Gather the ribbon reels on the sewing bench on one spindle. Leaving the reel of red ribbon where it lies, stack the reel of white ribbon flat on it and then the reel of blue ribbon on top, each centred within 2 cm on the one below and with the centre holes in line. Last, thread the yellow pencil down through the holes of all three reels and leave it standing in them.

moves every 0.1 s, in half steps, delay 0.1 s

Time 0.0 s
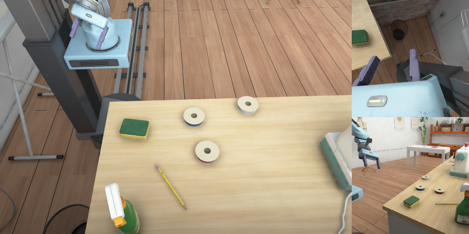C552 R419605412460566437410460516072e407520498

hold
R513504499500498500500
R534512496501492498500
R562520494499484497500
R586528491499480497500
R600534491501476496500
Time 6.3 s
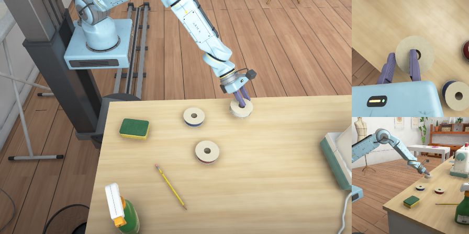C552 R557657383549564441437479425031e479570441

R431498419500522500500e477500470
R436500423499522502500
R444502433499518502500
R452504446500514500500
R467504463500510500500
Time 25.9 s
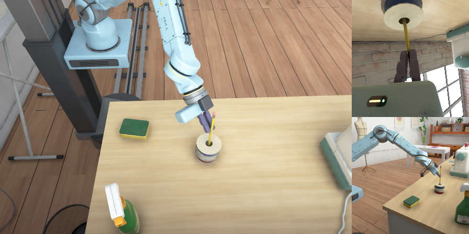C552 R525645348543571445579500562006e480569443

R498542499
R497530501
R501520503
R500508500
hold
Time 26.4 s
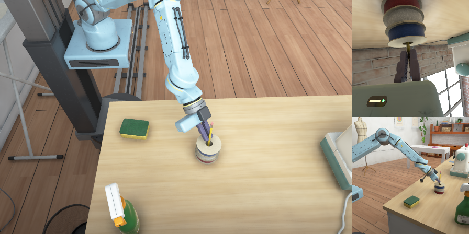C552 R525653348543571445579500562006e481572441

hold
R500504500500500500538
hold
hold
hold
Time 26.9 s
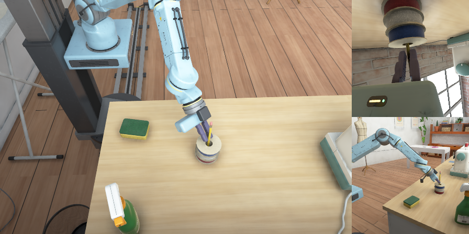C552 R525654348544571445579499562020e481572440

hold
hold
R499496504
R500494514
R499490523
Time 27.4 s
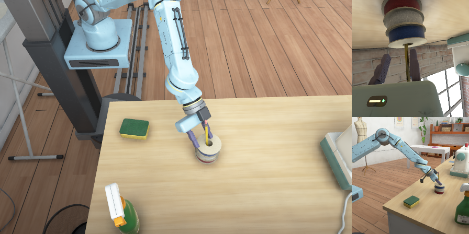C552 R525653349544571445579500562044e480571441

R498488525
R491480528
R480470533
R470458540
R465450548
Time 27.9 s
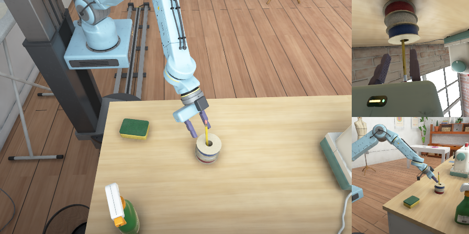C552 R521646358544571445579499562044e478562448

R465448548
R468454544502500501500
R473466532
R483478522
R492490512
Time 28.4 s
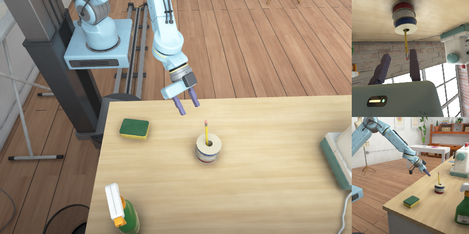C552 R514635369543571445579500562044e470549457

hold
hold
hold
hold
hold
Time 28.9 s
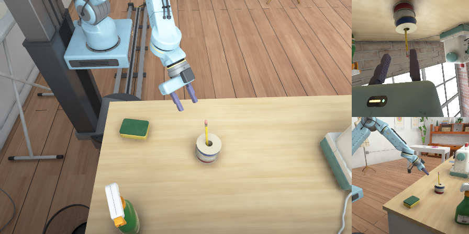C552 R513635369543572445579500562044e470548458

hold
hold
hold
hold
hold
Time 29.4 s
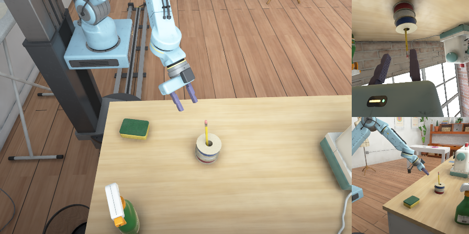C552 R513635369543572445579500562044e470548458

done
